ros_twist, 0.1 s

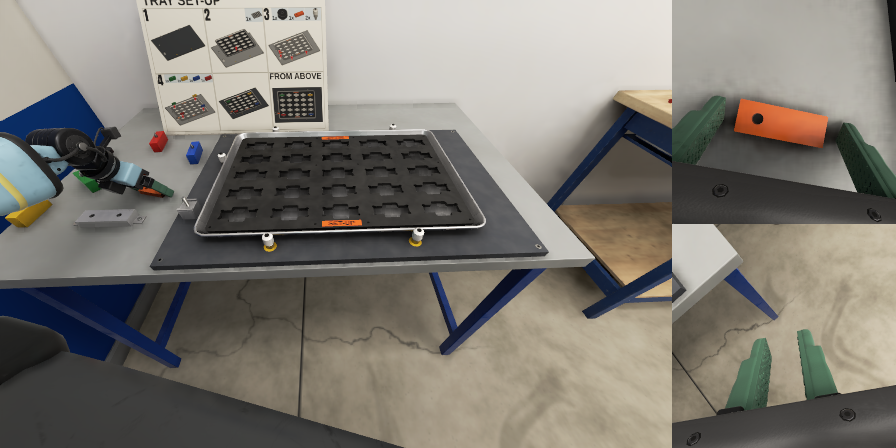R 436 -488 140, 48 -12 -87, -22 -98 1, 24. L 600 623 0, 48 0 -88, -3 -100 -1, 96. Base. Camera 191 17 435, 66 15 -73, 22 -98 0

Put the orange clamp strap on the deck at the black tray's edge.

right_twist: {linear: {x: 0.000, y: 0.000, z: 0.000}, angular: {x: 0.00, y: 0.00, z: 0.00}}
right_gripper: {position: 0.024}
left_twist: {linear: {x: -0.002, y: 0.003, z: -0.001}, angular: {x: 0.00, y: 0.00, z: 0.00}}
left_gripper: {position: 0.087}
cmd_vel: {linear: {x: 0.000, y: 0.000}, angular: {z: 0.00}}
